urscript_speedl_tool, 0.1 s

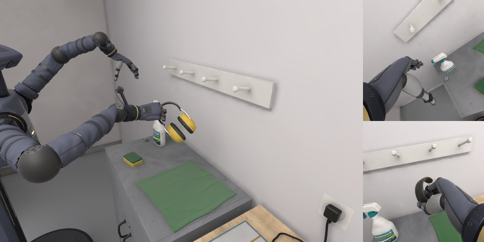R -102 343 894, 24 56 79, 94 -35 -3, 5, tips 18 34 124, 22 56 127, 4 51 124, -12 49 121, -28 60 108. L -299 232 1139, 0 100 0, -86 0 -51, 96, tips 15 12 123, 21 -106 124, 4 -106 125, -13 -107 122, -28 -104 102. Camera 645, 0 39 92, 100 0 0

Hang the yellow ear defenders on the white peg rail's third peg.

speedl(in_tool([0.046, 0.063, -0.059, -0.45, 0.16, 0.61]), a=5) # right
rq_move(255) # right
set_thumb([0.000, 0.000, 0.000]) # right
set_index([0.000, 0.000, 0.000]) # right
set_middle([0.000, 0.000, 0.000]) # right
set_ring([0.000, 0.000, 0.000]) # right
set_little([0.000, 0.000, 0.000]) # right
speedl(in_tool([0.000, 0.000, 0.000, 0.00, 0.00, 0.00]), a=5) # left
rq_move(0) # left
set_thumb([0.000, 0.000, 0.000]) # left
set_index([0.000, 0.000, 0.000]) # left
set_middle([0.000, 0.000, 0.000]) # left
set_ring([0.000, 0.000, 0.000]) # left
set_little([0.000, 0.000, 0.000]) # left
